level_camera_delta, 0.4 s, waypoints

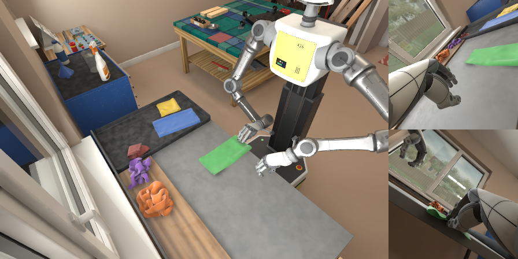R 218 1047 901, -69 50 -52, -40 -86 -30, 0, tips 17 40 135, 25 54 136, 7 54 137, -11 52 131. L 278 937 613, -18 98 0, 98 18 3, 30, tips 15 -28 134, 25 -74 135, 7 -74 135, -11 -74 131. Base. Camera 1061, -5 72 70, 100 7 0

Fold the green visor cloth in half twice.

R500495500t502517494i498492497m499494497r500500500 L500500499500500500501t500500500i500500501m500500500r500499500 B500500500
